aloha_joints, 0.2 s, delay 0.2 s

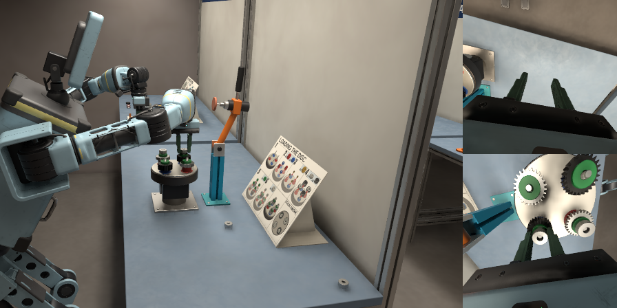R joints 131 -4 -91 57 -79 95 157, 568 50 209, 1 0 -100, -99 11 -1, 29. L joints 133 63 -81 111 -75 107 -136, 445 327 254, 0 -1 -100, 13 99 -1, 48. Torso joints 383. Base. Camera 119 -1413 719, 39 86 -32, 92 -39 6
[2.321, 1.103, -1.415, 1.945, -1.318, 1.869, -2.381, 0.44, 2.282, -0.061, -1.583, 0.992, -1.386, 1.661, 2.739, 0.26, 0.383, 0.000, 0.000, 0.000]

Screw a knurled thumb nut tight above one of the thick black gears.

[2.321, 1.104, -1.415, 1.945, -1.318, 1.869, -2.381, 0.44, 2.282, -0.065, -1.582, 0.980, -1.377, 1.662, 2.790, 0.39, 0.383, 0.000, 0.000, 0.000]
